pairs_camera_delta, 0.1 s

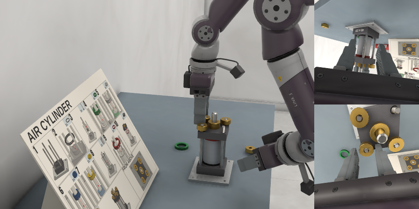R 112 31 1331, -1 94 35, -22 34 -91, 35. L 218 133 1207, -44 29 85, -85 18 -50, 42. Base. Camera 633, 1 -94 -35

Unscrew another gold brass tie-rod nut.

R: position x=+2 y=+0 z=+4 rotation rx=-0.6 ry=+28.0 rz=+10.7 | L: position x=+0 y=+0 z=+0 | base forward=+0 left=+0 turn_left=+0.0
